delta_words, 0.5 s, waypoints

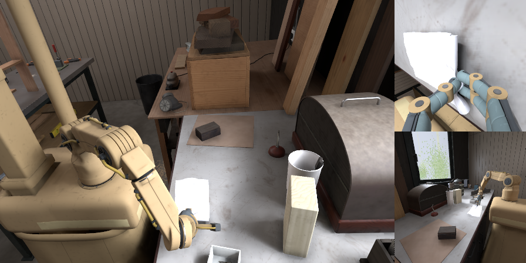R -79 619 471, 3 74 67, -3 67 -74, 0, tips 0 -6 123, 10 3 124, -10 4 124. Camera 644, -5 54 84, 100 9 0

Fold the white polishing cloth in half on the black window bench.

R down 2 near 3 tipaway 0t500506497i500494498m500494497
